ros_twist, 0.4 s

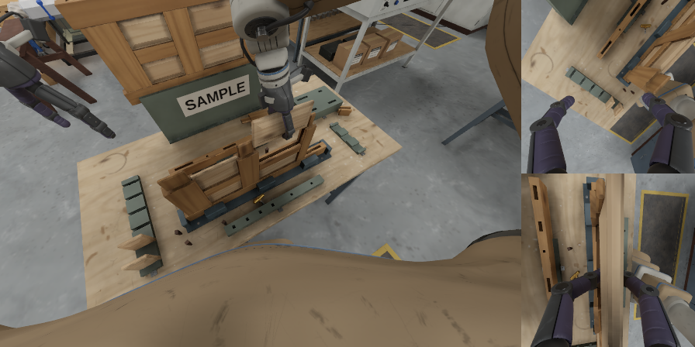R 406 -109 256, -7 -21 -97, -93 -33 14, 3, tips 0 -11 143, 0 9 144. L 379 301 360, 2 -11 -99, -43 -90 9, 103, tips 0 60 146, 0 -60 147. Base. Camera 94 -7 609, 48 -7 -87, -13 -99 0

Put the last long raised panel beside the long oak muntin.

right_twist: {linear: {x: 0.000, y: 0.000, z: -0.092}, angular: {x: 0.00, y: 0.00, z: 0.00}}
right_gripper: {position: 0.000}
right_thumb: {thumb_x: 0.000, thumb_y: 0.000, thumb_z: 0.000}
right_index: {index_x: 0.000, index_y: 0.000, index_z: 0.000}
left_twist: {linear: {x: 0.000, y: 0.000, z: 0.000}, angular: {x: 0.00, y: 0.00, z: 0.00}}
left_gripper: {position: 0.103}
left_thumb: {thumb_x: 0.000, thumb_y: 0.000, thumb_z: 0.000}
left_index: {index_x: 0.000, index_y: 0.000, index_z: 0.000}
cmd_vel: {linear: {x: 0.000, y: 0.000}, angular: {z: 0.000}}
